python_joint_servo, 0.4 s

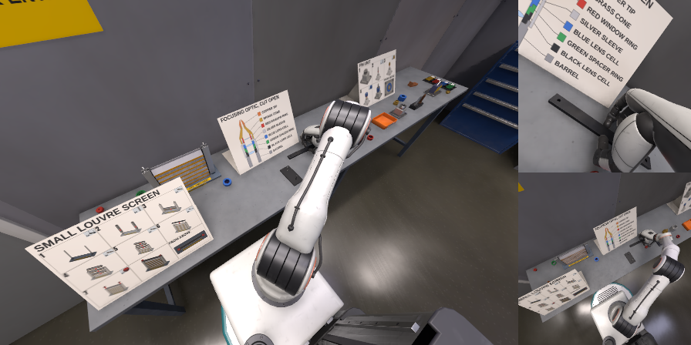R joints 63 53 76 38 49 -109, 493 -562 -2, 0 0 -100, 100 -5 0, 8, tips 24 45 154, 25 86 156, 9 63 89, -14 60 80, -31 59 73. Torso joints 538. Base. Head -34 52. Camera 3 111 778, 51 -34 -79, -56 -83 0
arm.servo_j([1.093, 0.926, 1.332, 0.664, 0.858, -1.903])
arm.gripper.move(0.008)
arm.move_thumb(0.024, 0.045, 0.154)
arm.move_index(0.025, 0.086, 0.156)
arm.move_middle(0.009, 0.063, 0.089)
arm.move_ring(-0.014, 0.060, 0.080)
arm.move_little(-0.031, 0.059, 0.073)
torso.move(0.538)
base.move(0.000, 0.000, 0.000)
head.move(-0.592, 0.907)

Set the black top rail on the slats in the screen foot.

arm.servo_j([1.092, 0.910, 1.335, 0.650, 0.866, -1.890])
arm.gripper.move(0.000)
arm.move_thumb(0.025, 0.051, 0.152)
arm.move_index(0.026, 0.080, 0.154)
arm.move_middle(0.009, 0.063, 0.090)
